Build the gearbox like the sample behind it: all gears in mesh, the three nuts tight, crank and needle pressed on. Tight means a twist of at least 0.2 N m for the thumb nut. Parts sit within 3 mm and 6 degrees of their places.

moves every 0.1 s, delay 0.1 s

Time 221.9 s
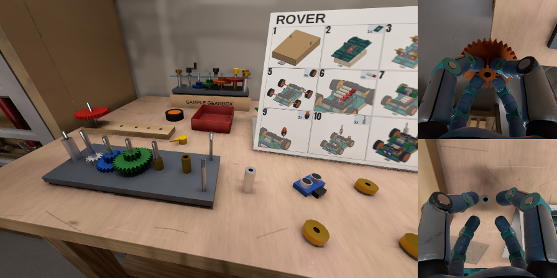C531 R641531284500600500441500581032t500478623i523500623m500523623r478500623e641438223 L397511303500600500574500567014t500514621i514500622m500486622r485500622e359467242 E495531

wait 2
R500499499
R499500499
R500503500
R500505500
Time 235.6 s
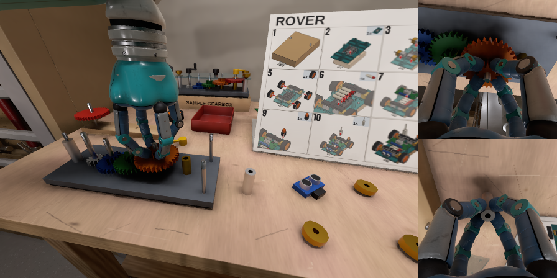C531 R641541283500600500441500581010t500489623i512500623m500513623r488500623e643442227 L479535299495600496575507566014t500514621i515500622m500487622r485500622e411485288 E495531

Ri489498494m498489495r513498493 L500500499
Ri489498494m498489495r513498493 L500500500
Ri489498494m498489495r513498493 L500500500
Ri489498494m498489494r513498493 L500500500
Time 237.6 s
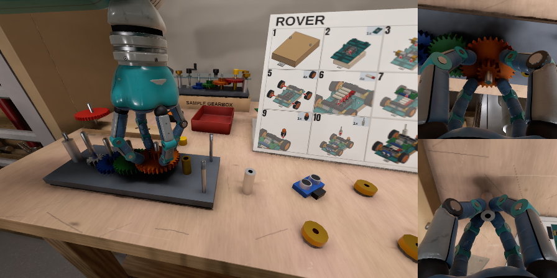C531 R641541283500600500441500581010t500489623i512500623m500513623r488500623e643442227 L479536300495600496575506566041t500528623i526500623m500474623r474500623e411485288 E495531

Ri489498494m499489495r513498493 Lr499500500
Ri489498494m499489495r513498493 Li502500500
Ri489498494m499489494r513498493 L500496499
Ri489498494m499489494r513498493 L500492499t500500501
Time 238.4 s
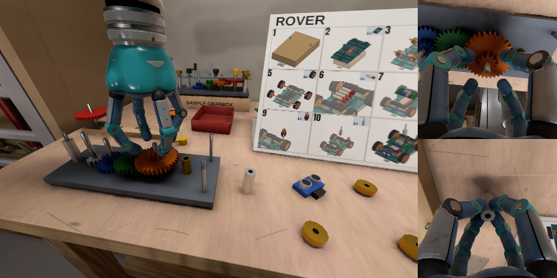C531 R641541283500600500441500581010t500489623i512500623m500512623r488500623e643442227 L480530299495600496575506566041t500528623i527500624m500473623r473500623e411483289 E495531

Ri489498494m499489495r513498493 L500483499
Ri489498494m499489494r513498493 L500489499
Ri489498494m499489494r513498493
Ri489498494m499489494r513498493 L500497500
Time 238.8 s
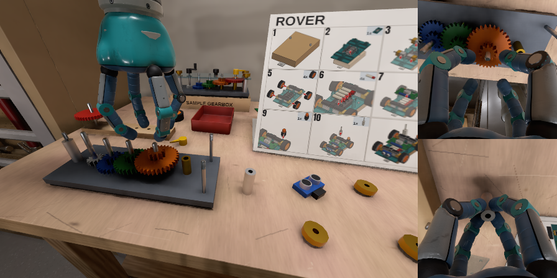C531 R641541283500600500441500581010t500489623i512500623m500512623r488500623e643442227 L480524299495600496575506566040t500527623i527500623m500473623r473500623e411479289 E495531

Ri489498494m499489494r513498493
Ri489498494m499489495r513498493
Ri489498494m499489495r513498493 L499498499t500495500i496500500m500505500r504500500
Ri489498494m499489495r513498493 L497498500i495500500r505500500
Ri489498494m499489494r513498493 L494496503501502499500t500495500i495500500m500505500r505500500
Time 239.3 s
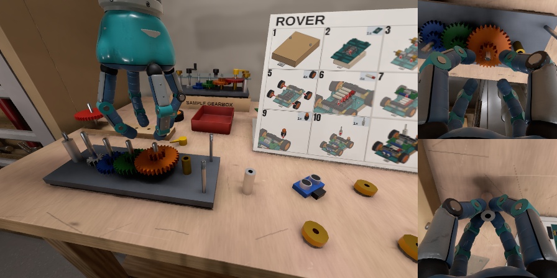C531 R641541283500600500441500581010t500489623i512500623m500513623r488500623e643442227 L479524299495600496575507566039t500526623i526500623m500474623r474500623e411479289 E495531

Ri489498494m499489494r513498493 L488494507502504498500t500497499i496500499m500504499r504500499
Ri489498494m499489494r513498493 L482492511502505498500t500492496i489500495m500512495r511500495
Ri489498494m499489494r513498493 L476491517502505498500t500499500i499500500m500501500r501500500
Ri489498494m499489494r513498493 L471492521502504498500
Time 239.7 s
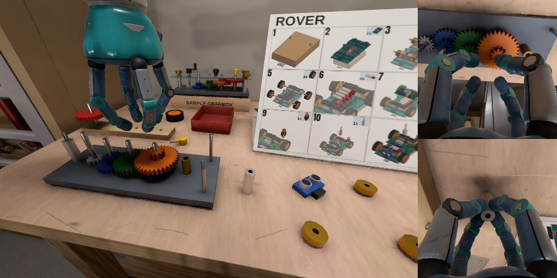C531 R641541283500600500441500581010t500489623i512500623m500512623r488500623e643442227 L474523303497600498578504562025t500519622i519500622m500481622r481500622e406478288 E495531

Ri489498494m499489495r513498493 L469494522502503498500
Ri489498494m499489495r513498493 L469496522501502499500
Ri489498494m499489495r513498493 L471497522
Ri489498494m499489494r513498493 L472497522
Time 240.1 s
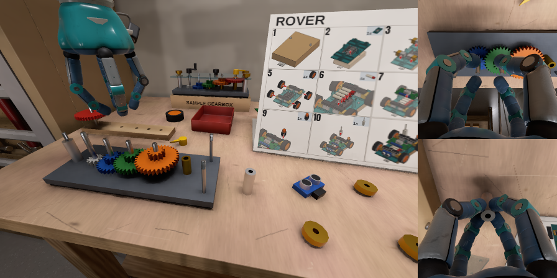C531 R641541283500600500441500581010t500489623i512500623m500513623r488500623e643442227 L462521312500600500581500559027t500520623i520500623m500480623r479500623e396476283 E495531

Ri489498494m499489494r513498493 L472498524
Ri489498494m499489494r513498493 L471499525
Ri489498494m499489494r513498493 L470499525
Ri489498494m499489495r513498494 L470498525
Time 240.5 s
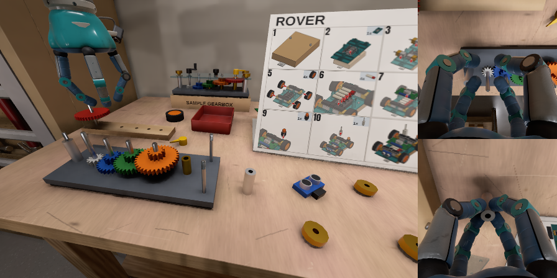C531 R641541283500600500441500581010t500489623i512500623m500512623r488500623e643442227 L449520323500600500581500559027t500520623i521500623m500480623r479500623e391475281 E495531

Ri489498494m499489495r513498494 L471498524
Ri489498494m499489495r513498493 L472499524
Ri489498494m499489494r513498493 L471500524
Ri489498494m499489494r513498493 L471499524
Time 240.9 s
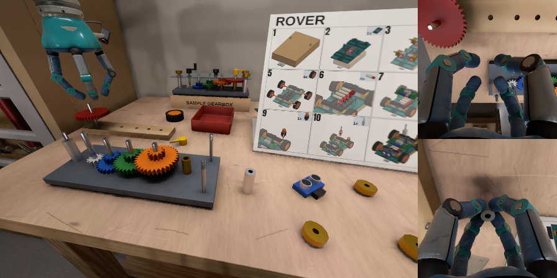C531 R641541283500600500441500581010t500489623i512500623m500513623r488500623e643442227 L436521334500600500581500559027t500520623i521500623m500480623r479500623e389474279 E495531

Ri489498494m499489494r513498493 L473500521
Ri489498495m499489495r513498493 L478501517
Ri489498495m499489495r513498493 L485503512
Ri489498494m499489495r513498493 L491505508
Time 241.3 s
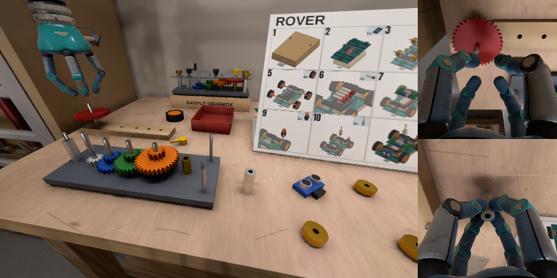C531 R641541283500600500441500581010t500489623i512500623m500513623r488500623e643442227 L425522343500600500581500559027t500520623i521500623m500480623r479500623e390474280 E495531

Ri489498494m499489494r513498493 L496504504
Ri489498494m499489494r513498493 L499502501
R500498499i489498494m499489494r513498493
Ri489497494m499489494r513498493
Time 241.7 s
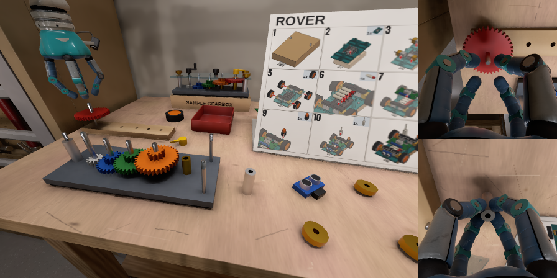C531 R641541283500600500441500581010t500489623i512500623m500513623r488500623e643442227 L422524346500600500581500559027t500520623i521500623m500480623r479500623e391475281 E495531

Ri489497494m499489495r513498493
Ri489497494m499489495r513497493
Ri489497494m499489495r513497493
R500497499i489497494m499489494r513497493
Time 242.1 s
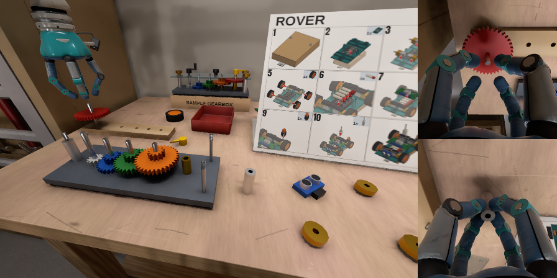C531 R641541283500600500441500581010t500489623i512500623m500513623r488500623e643442227 L422524346500600500581500559027t500520623i521500623m500480623r479500623e391475281 E495531

R500496499i489497494m499489494r513497493
R500494499i489497494m499489494r513497493
R500492499i489497494m499489494r513497493
R499487499i489497494m499489495r513497493
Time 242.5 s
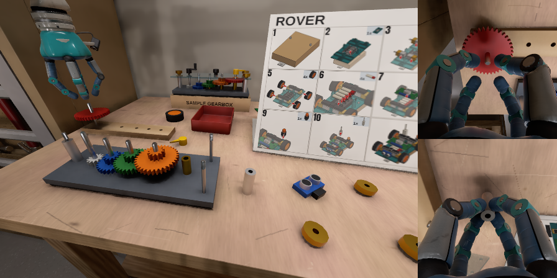C531 R641539283500600500441500581010t500489623i512500623m500513623r488500623e643441226 L422524346500600500581500559027t500520623i521500623m500480623r479500623e391475281 E495531

R499482499i489497494m499489495r513497493
R500476499i489497494m499489495r513497493
R500472500i489497494m499489494r513497493
R498471500i489497494m499489494r513497493
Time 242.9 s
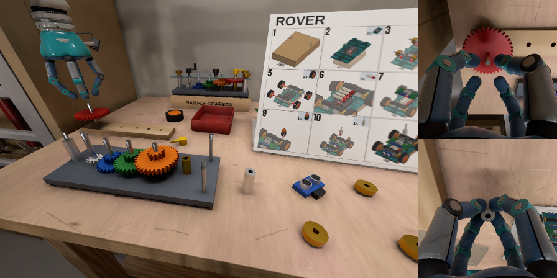C531 R641531283500600500441500581010t500489623i512500623m500513623r488500623e641438223 L422524346500600500581500559027t500520623i521500623m500480623r479500623e391475281 E495531

R495471501500499500500i489497494m499489494r513497493
R489475502500498500500i489497495m499489495r513497493
R481480503500496500500i489497495m499489495r513497493
R473485505500494500500i489497495m499489495r513497493
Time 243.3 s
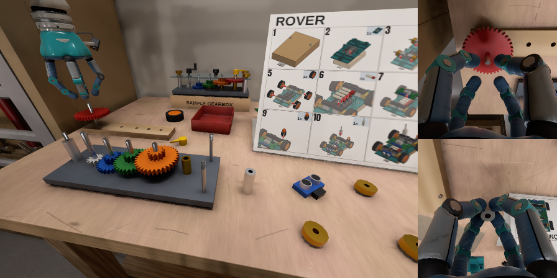C531 R637520284500600500440500580010t500489623i512500623m500513623r488500623e639434219 L422524346500600500581500559027t500520623i521500623m500480623r479500623e391475281 E495531

R467489506500494500500i489497494m499489494r513497493
R463492505500493500500i489497494m499489494r513497493
R462493504500492500500i489497494m499489494r513497493
R462493505500492500500i489497494m499489495r513497493
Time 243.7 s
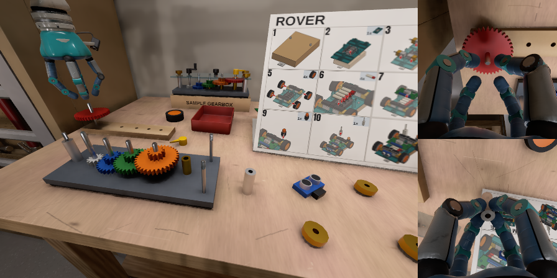C531 R622516286501600500432501573010t500489623i512500623m500512623r488500623e640435221 L422524346500600500581500559027t500520623i521500623m500480623r479500623e391475281 E495531

R461493505500492501500i489497494m499489495r513497493
R461493506500492501500i489497494m499489495r513497493
R462494507500492500500i489497494m499489494r513497493
R463494506500492500500i489497494m499489494r513497493
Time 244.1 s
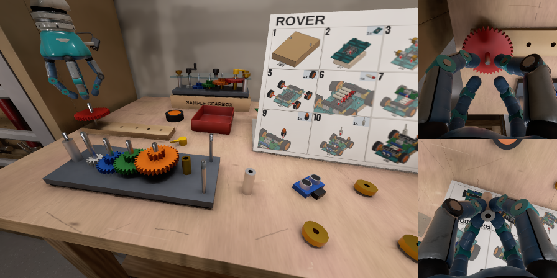C531 R605514289500600500423500564010t500489623i512500623m500513623r488500623e643441228 L422524346500600500581500559027t500520623i521500623m500480623r479500623e391475281 E495531

R462493505500492500500i489497494m499489494r513497493
R461494504500491501500i489497494m499489494r513497493
R460495504500489501500i489497494m499489494r513497493
R459497504500487500500i489497494m499489495r513497493e492527546
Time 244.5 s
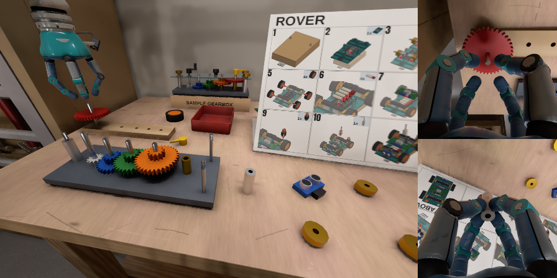C531 R589512291500600500415500553010t500489623i512500623m500512623r488500623e645452243 L422524346500600500581500559027t500520623i521500623m500480623r479500623e391475281 E495531

R459498504500487500500i489497494m499489495r513497493
R460499505500486500500i489497494m499489495r513497493
R461500506500486500500i489497494m499489494r513497493
R461500507500486500500i489497494m499489494r513497493
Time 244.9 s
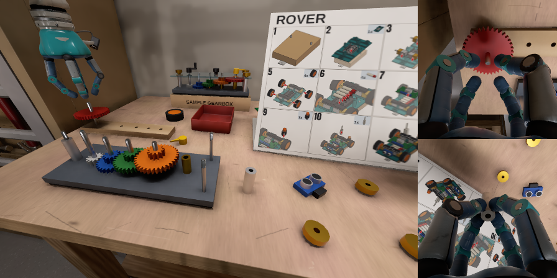C531 R571512294501600500406501535010t500489623i512500623m500513623r488500623e639463264 L422523346500600500581500559027t500520623i521500623m500480623r479500623e391474281 E495531

R459498508500486501500i489497494m499489494r513497493
R459498507500486501500i489497494m499489494r513497492
R459498506501486500500i489497494m499489494r513497492
R462498505501486500500i489497494m499489494r513497493
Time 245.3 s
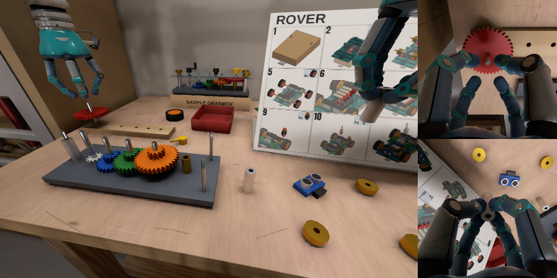C531 R553512297500600500401500514010t500489623i512500623m500512623r488500623e625470283 L422524346500600500581500559027t500520623i521500623m500480623r479500623e391474281 E495531

R464499506500486500500i489497494m499489494r513497493
R466499505500486500500i489497494m499489494r513497493e470494520
R467500504500485501500i489497494m499489495r513497493e469489517
R467500504501485501500t500509496i488497494m499488494r513497493
